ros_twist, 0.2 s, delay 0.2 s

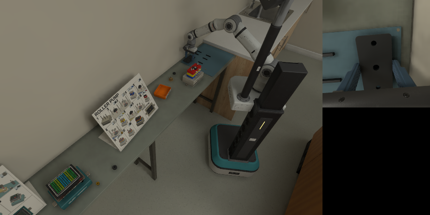R 445 539 903, 0 0 -100, 53 85 0, 60. Base. Camera -1085 603 1947, 65 8 -75, 13 -99 0

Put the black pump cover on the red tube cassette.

twist: {linear: {x: -0.172, y: -0.025, z: 0.134}, angular: {x: 0.00, y: 0.00, z: 0.00}}
gripper: {position: 0.046}
cmd_vel: {linear: {x: 0.000, y: 0.000}, angular: {z: 0.00}}
